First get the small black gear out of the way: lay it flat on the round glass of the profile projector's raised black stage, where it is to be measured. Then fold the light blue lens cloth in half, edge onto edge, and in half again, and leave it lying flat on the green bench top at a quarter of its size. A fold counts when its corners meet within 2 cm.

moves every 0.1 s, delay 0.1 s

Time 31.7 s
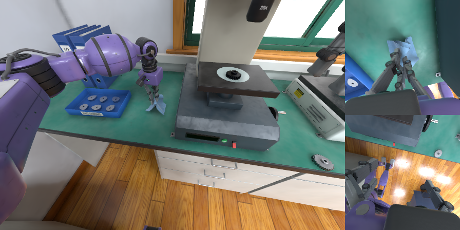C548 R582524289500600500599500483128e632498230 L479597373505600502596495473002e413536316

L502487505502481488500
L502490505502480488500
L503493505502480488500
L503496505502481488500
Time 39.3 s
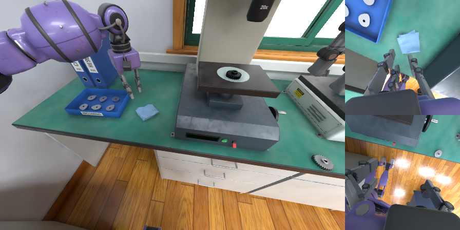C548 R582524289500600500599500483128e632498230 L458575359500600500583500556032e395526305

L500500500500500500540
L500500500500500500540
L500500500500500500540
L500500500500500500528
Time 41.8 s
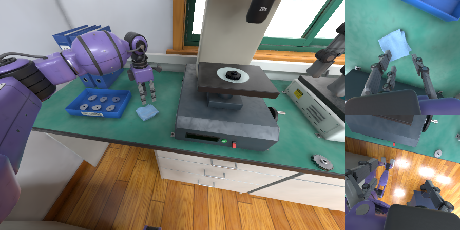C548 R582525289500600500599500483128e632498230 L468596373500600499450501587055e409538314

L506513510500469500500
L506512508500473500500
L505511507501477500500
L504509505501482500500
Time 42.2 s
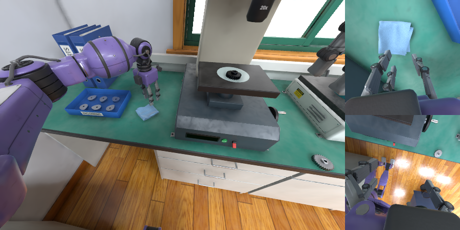C548 R582524289500600500599500483128e632498230 L471600377500600499419501559055e413540316

L503506504500487500500
L502503503500493500500
hold
hold
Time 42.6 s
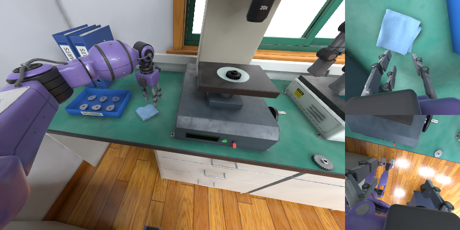C548 R582524289500600500599500483128e632498230 L472604379500600500407500536055e416542317

hold
L498504502500492500473
L497508505500484500500
L496510507500481500500
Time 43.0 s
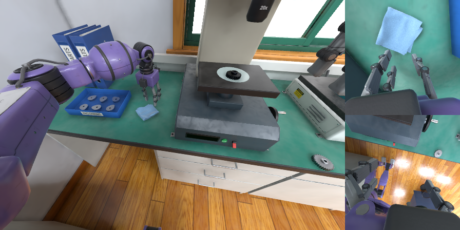C548 R582524289500600500599500483128e632498231 L472605380500600500404500528055e416542317

L496510507500481500500
L497509506500483500500
L498507504501487500500
L499504502501493500500
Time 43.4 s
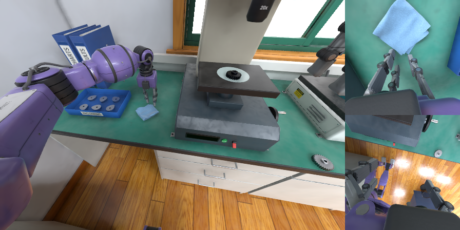C548 R582524289500600500599500483128e632498230 L470609383500600500400500501028e417544317

L499501501
hold
hold
L500503500
L499505500
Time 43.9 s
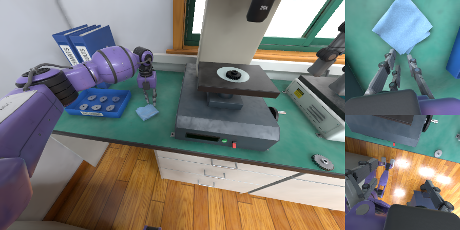C548 R582524289500600500599500483128e632498230 L470610383500600500400500497028e417545317

L499506500
L500505500
L500504500
L500503500
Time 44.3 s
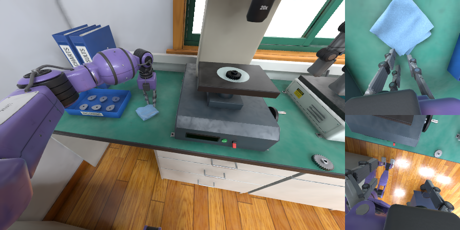C548 R582524289500600500599500483128e632498230 L470612383500600500400500497028e417546317

L500504500
hold
hold
L499504500500500501490
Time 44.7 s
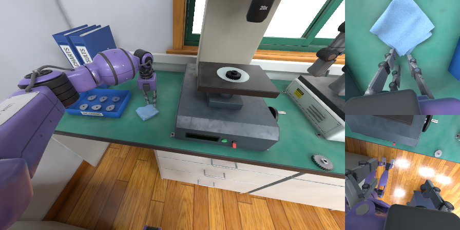C548 R582524289500600500599500483128e632498231 L470613383501600500400501497027e418546317

L499504500500500501490
L499504500500500500490
hold
L499504500501499501491
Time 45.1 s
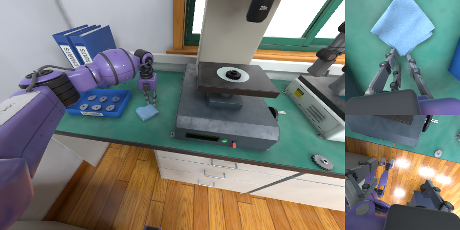C548 R582524289500600500599500483128e632498231 L470613383501600500400501498018e418546317

hold
L499504500500500500500
L499504500500501500492
hold
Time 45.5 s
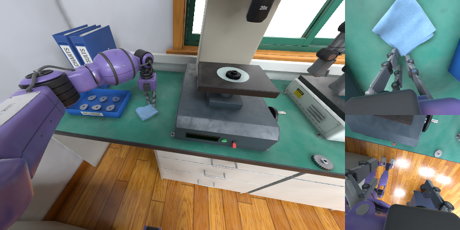C548 R582524289500600500599500483128e632498231 L470613383501600500400501497013e418546317

hold
hold
hold
L498495500
L499486500
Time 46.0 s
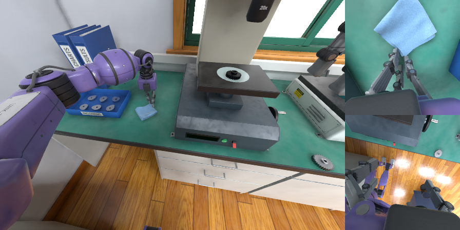C548 R582524289500600500599500483128e632498231 L470613383501600500400501498009e418546317

L503478499
L508475496
L513478493
L515482492
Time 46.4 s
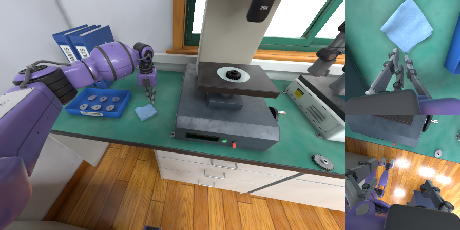C548 R582524289500600500599500483128e632498230 L472604382500600500400500498009e417543318

L513487493
L509491494
L505495497
hold
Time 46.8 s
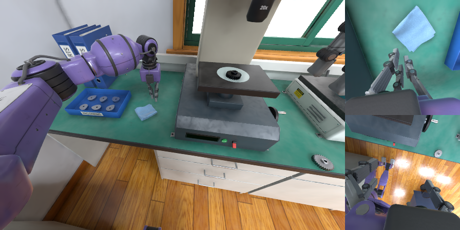C548 R582524289500600500599500483128e632498230 L477598379500600500400500497009e418540318

hold
L500500500
L500499499500500500540
L497491497500500500540
L492482495500500500540
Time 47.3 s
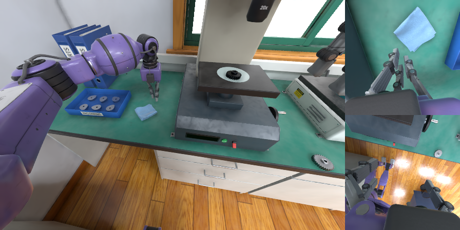C548 R582524289500600500599500483128e632498230 L477598379500600500400500497009e419540318

L488473492500500500540
L486468490500499500540
L487468490500499500540
L489473491499500500540
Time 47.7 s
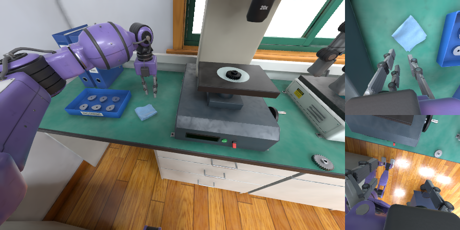C548 R582524289500600500599500483128e632498230 L473587376500600501400500497041e413535316

L491479493499501500529
L493485496
L497492498
hold
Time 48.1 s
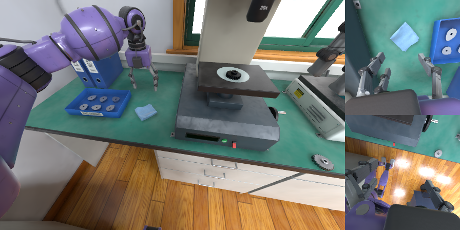C548 R582524289500600500599500483128e633498230 L469577372500600500400500498090e409530314

hold
L500507498500507500460
L500514495500515500500
L499520493500521500500
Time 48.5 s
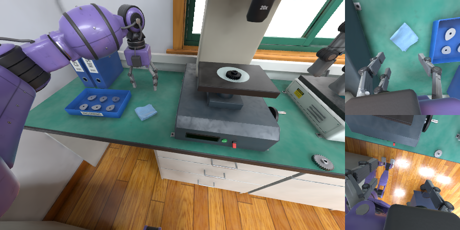C548 R582524289500600500599500483128e632498230 L468577372500600500400500502090e409531314

L500524492500526500500
L500526492500528500500
L500526491500529500500
L499526491500529500500
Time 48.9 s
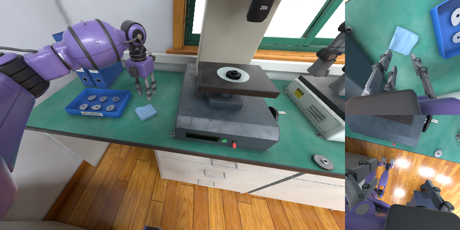C548 R582524289500600500599500483128e632498230 L468587369500600500408500539050e406535312

L499526491500529500500e493506495
L500528492500527500500
L500529493500525500500
L500529495500517500500
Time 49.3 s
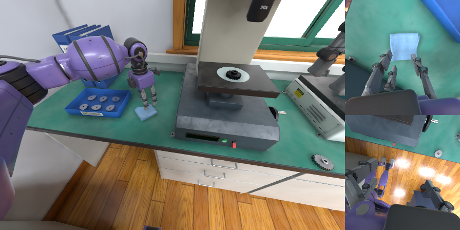C548 R582524289500600500599500483128e632498230 L468599365500600500433500575050e404538311

L500527497500507500500
L500521499
L500514500
L500507500500500499500
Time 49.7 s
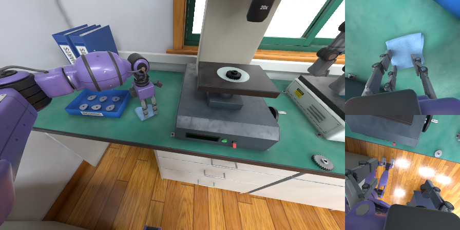C548 R582524289500600500599500483128e632498230 L468611363500600500446500584050e403543310

L500503500
hold
hold
L500492499
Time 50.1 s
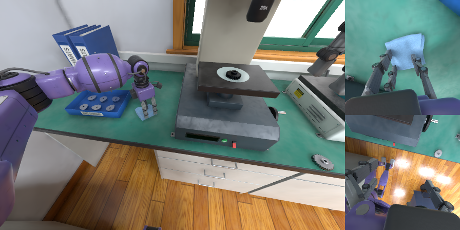C548 R582524289500600500599500483128e632498231 L468612364501600500446500584050e403544310

L500480499
L500465499
L499455497
L499451494
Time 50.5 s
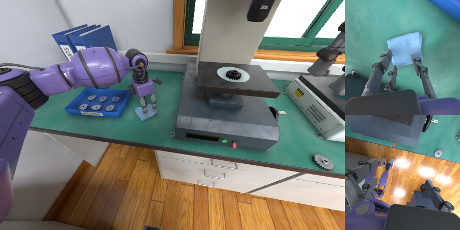C548 R582524289500600500599500483128e632498230 L468604363500600500446500584050e402540309

L499454492
L499460493
L499467494
L499475496
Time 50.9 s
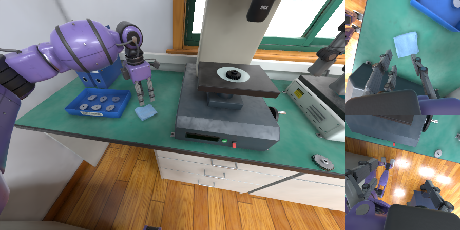C548 R582524289500600500599500483128e632498230 L468583360501600501446500584050e401532309

L499483497
L500491498
hold
hold
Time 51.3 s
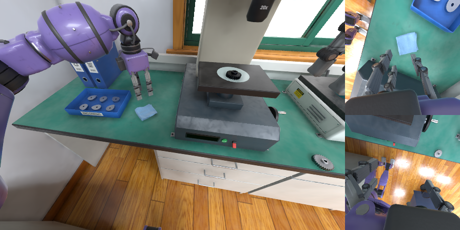C548 R582524289500600500599500483128e632498230 L467575358500600500446500584050e400529309

hold
hold
hold
hold
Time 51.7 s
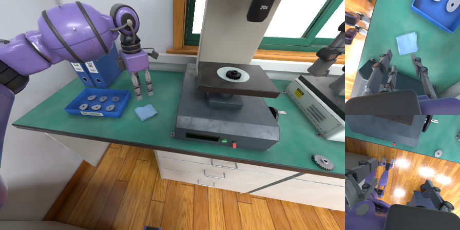C548 R582524289500600500599500483128e632498230 L467575358500600500446500584050e400529309

hold
hold
hold
hold
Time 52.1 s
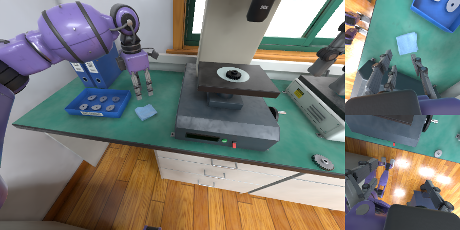C548 R582524289500600500599500483128e632498230 L467575358500600500446500584050e400529309

done
